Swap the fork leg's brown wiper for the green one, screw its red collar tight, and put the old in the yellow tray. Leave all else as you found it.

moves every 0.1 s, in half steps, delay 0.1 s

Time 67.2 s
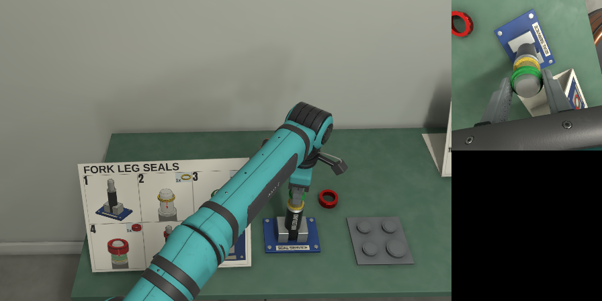C547 R541722413500600500485500401040

R498522498500446500500
R498522498500446500500
R498522498500444500500
R498522498500444500500
R498520500502446500500
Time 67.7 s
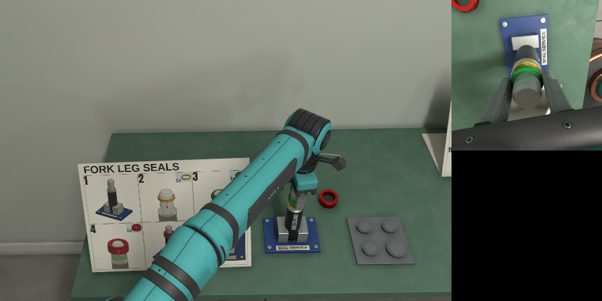C547 R541727413500600500521500402040

R498514500502462500500
R498508499502478501500
hold
hold
hold
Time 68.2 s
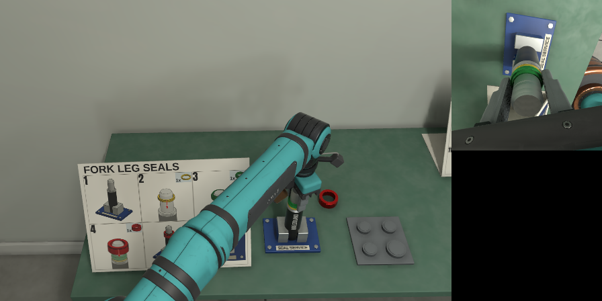C547 R541728413500600500538500407040

hold
R498502499500500500524
hold
hold
hold
hold
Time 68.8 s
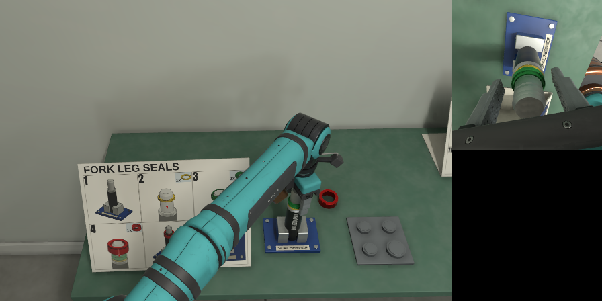C547 R541729414500600500538500407064

hold
R497472497
R498446499
R500406500
R504382502500502500514
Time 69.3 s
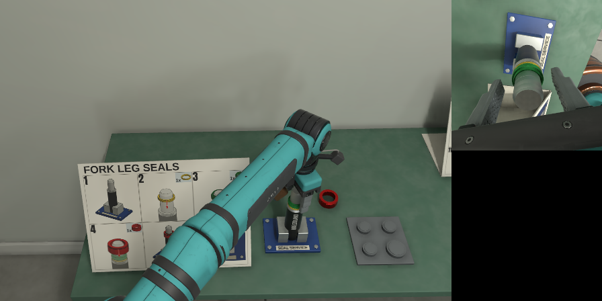C547 R541723414500600500538500407064

R514378512500504500500
R527394524500510500500
R541436538500514500500
R554480549500520500500
R564532559500524500500
